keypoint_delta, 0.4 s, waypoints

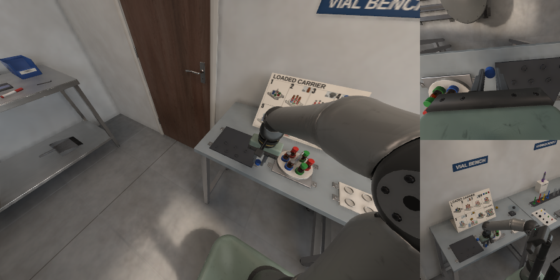R 206 491 346, 0 100 1, -86 0 52, 23. Base. Camera 558, 0 72 69, 100 0 0

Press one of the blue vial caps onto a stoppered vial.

R586461498493500503507500495 B500500500
